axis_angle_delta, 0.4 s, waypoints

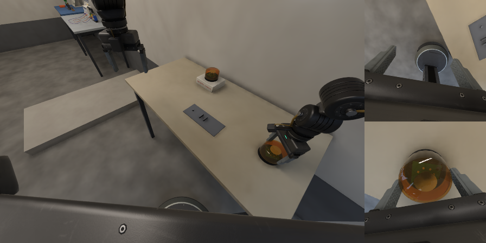R 387 -376 53, 0 0 -100, 100 4 0, 95. L 571 240 297, 0 0 -100, 0 -100 0, 110. Camera 126 6 535, 63 4 -78, 7 -100 0

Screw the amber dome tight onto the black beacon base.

right position: 0.1 0.0 -0.4; rotation: 0.00 0.00 -1.00 51.3; gripper: 8.5
left position: 0.1 0.0 0.0
